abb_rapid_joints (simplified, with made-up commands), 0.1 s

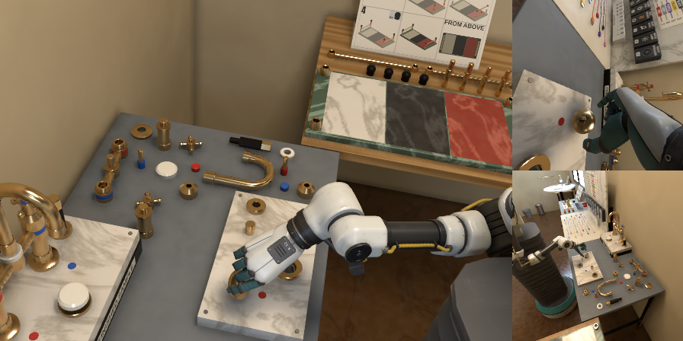R joints -17 19 120 18 -53 -46, 396 -302 96, 38 -38 -85, 72 70 1, 47, tips 15 4 124, 15 89 126, 6 43 74, -10 40 66, -21 39 60. Torso joints 453. Base. Camera 504 299 938, -12 -72 -69, -99 9 8
MoveAbsJ [-17.0,18.6,119.9,17.9,-53.3,-45.8], v10, fine, tool0;
g_MoveTo 47.1;
Set_thumb [15.0,4.2,124.4];
Set_index [15.1,89.4,125.8];
Set_middle [6.3,43.2,74.1];
Set_ring [-10.1,40.2,65.6];
Set_little [-21.3,39.0,59.5];
Set_torso [452.8];
Set_base [0.0,0.0,0.0];

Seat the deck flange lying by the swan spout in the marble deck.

MoveAbsJ [-20.5,19.1,119.1,20.8,-45.1,-56.4], v150, fine, tool0;
g_MoveTo 47.0;
Set_thumb [15.0,4.4,124.4];
Set_index [15.2,89.6,125.8];
Set_middle [6.2,43.6,74.0];
Set_ring [-9.5,40.5,65.9];
Set_little [-20.9,39.0,59.1];
Set_base [0.1,-0.1,0.0];
